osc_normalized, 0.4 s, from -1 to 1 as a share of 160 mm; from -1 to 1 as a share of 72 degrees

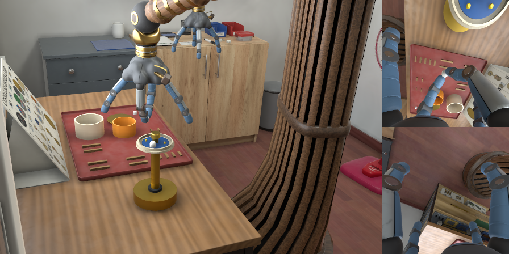R 297 -499 160, 0 0 -100, 0 100 0, 195, tips 0 -110 179, 109 0 179, 0 109 179, -109 0 179. L 530 362 186, 1 0 -100, 28 96 0, 10, tips 0 14 179, 127 0 172, 0 -16 179, -127 0 172. Base. Camera 520 1506 681, -10 -90 -42, -100 9 4

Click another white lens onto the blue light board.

[0.000, 0.000, 0.000, 0.000, 0.000, 0.000, -1.00, 0.000, 0.000, 0.000, 0.000, 0.000, 0.000, 0.000, 0.000, 0.000, 0.000, 0.000, 0.000, -0.001, 0.549, 0.193, -0.001, 0.001, -0.006, 1.00, 0.000, 0.000, 0.000, 0.008, 0.000, -0.008, 0.003, 0.006, -0.002, 0.000, 0.000, 0.000, 0.000, 0.000, 0.000]
